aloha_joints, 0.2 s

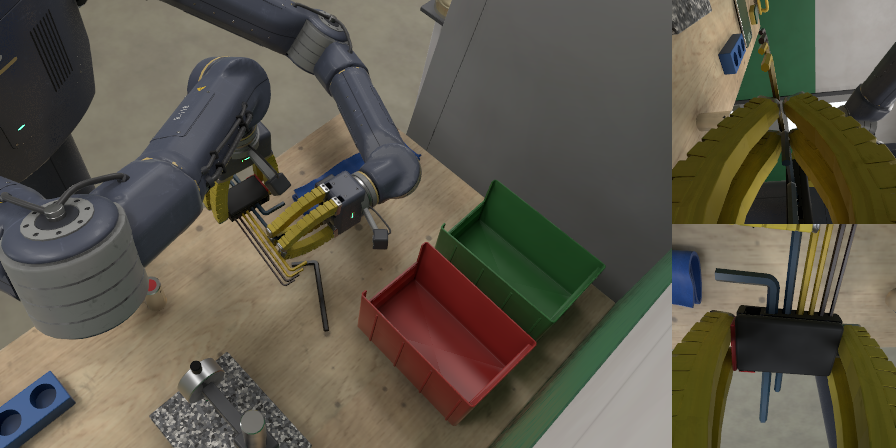R joints 111 14 -108 120 -101 83 -72, 422 10 1073, 0 0 -100, -51 -86 0, 72. L joints 55 26 -63 85 -58 84 -17, 507 -46 1073, -51 -86 0, 0 0 100, 2. Camera 729 -487 1929, -15 51 -85, 93 37 6
[0.967, 0.449, -1.099, 1.491, -1.018, 1.458, -0.299, 0.02, 1.943, 0.244, -1.877, 2.099, -1.766, 1.441, -1.261, 0.65]

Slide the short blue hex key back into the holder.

[0.938, 0.494, -1.089, 1.577, -1.010, 1.424, -0.270, 0.00, 1.945, 0.245, -1.879, 2.097, -1.768, 1.443, -1.265, 0.56]
